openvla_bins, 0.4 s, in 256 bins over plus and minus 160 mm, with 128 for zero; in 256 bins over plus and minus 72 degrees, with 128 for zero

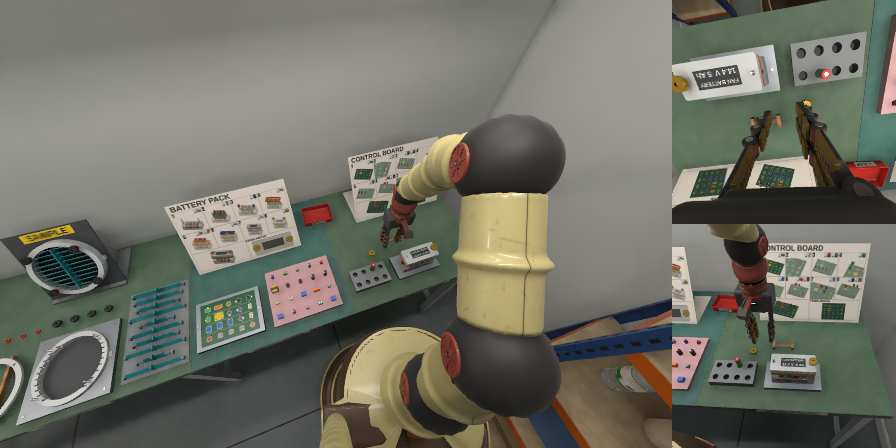R 208 59 935, 0 55 83, -97 19 -12, 38. Base. Camera 941, 0 -56 -83

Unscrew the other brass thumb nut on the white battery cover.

139 125 121 127 144 152 74 128 128 128
